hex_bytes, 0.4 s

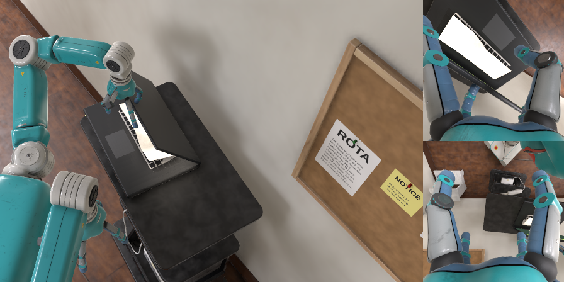R -195 1017 393, 0 100 0, 10 0 99, 126, tips 0 -73 123, 72 0 123, 0 72 123, -72 0 123. L -193 1218 898, -3 100 -2, -87 -4 -49, 78, tips 0 47 123, 93 0 111, 0 -44 123, -94 0 111. Camera 2533, 6 84 54, 100 -7 0

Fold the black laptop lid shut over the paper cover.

8008008008008008000008008008008008008008008008008008008007FAAE7AE06E78057F96C38008008008008008008007F2805800800800
